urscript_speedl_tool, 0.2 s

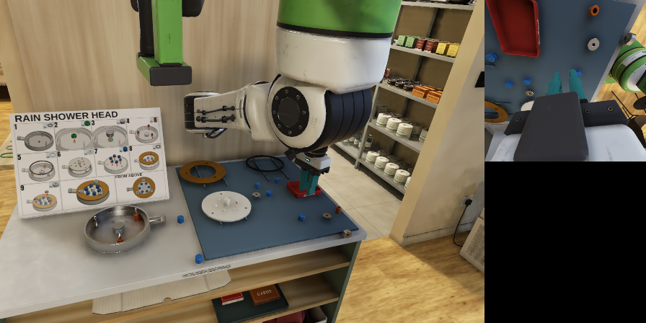R 239 518 827, 0 100 0, 61 0 -79, 19. Base. Camera 1463, 3 47 88, 100 -7 0

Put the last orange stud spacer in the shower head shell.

speedl(in_tool([0.194, 0.134, 0.003, 0.01, 0.02, 0.14]), a=5)
rq_move(203)
set_base([0.000, 0.000, 0.00])
